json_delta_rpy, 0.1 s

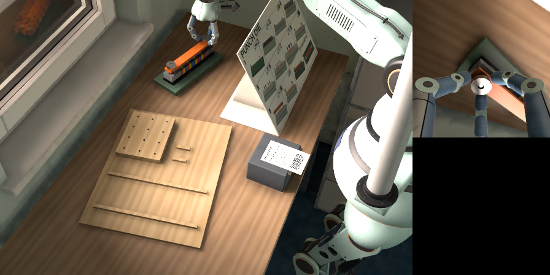R 677 -72 92, -1 1 -100, -23 97 1, 34, tips 0 -25 146, 21 13 146, -22 12 146. Base. Camera -207 958 1149, 43 -50 -75, -75 -66 1

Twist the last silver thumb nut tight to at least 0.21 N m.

{"arm": {"rotation": {"roll": 0.2, "pitch": 0.0, "yaw": 11.3}}}
